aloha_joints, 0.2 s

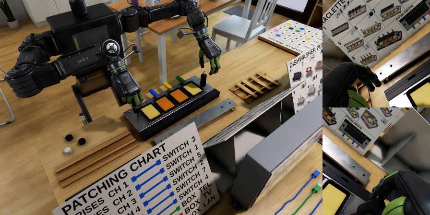R joints 99 17 -89 111 62 -91 89, 449 21 146, 1 -1 -100, 100 7 1, 20, tips 16 29 124, 24 63 125, 6 64 125, -10 43 56, -22 42 51. L joints 87 87 -75 118 72 -70 36, 443 401 147, 1 3 -100, -100 -6 -2, 48, tips 15 -15 124, 24 -79 125, 6 -79 125, -10 -40 66, -22 -39 60. Torso joints 405. Base. Camera 1068 -205 767, -61 34 -71, 53 85 -5
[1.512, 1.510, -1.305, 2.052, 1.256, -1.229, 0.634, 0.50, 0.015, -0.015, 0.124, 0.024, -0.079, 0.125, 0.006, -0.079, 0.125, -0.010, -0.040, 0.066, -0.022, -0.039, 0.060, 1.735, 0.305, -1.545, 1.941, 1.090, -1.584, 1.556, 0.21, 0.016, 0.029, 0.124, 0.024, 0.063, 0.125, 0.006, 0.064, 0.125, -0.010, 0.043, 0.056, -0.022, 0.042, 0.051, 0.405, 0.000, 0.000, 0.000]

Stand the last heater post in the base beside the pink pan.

[1.575, 1.383, -1.420, 1.897, 1.242, -1.169, 0.606, 0.60, 0.015, -0.011, 0.124, 0.023, -0.083, 0.125, 0.006, -0.084, 0.125, -0.010, -0.040, 0.066, -0.022, -0.040, 0.059, 1.723, 0.306, -1.639, 1.960, 1.045, -1.517, 1.612, 0.05, 0.016, 0.042, 0.121, 0.023, 0.057, 0.123, 0.005, 0.057, 0.122, -0.010, 0.043, 0.056, -0.022, 0.042, 0.051, 0.404, 0.000, 0.000, 0.000]
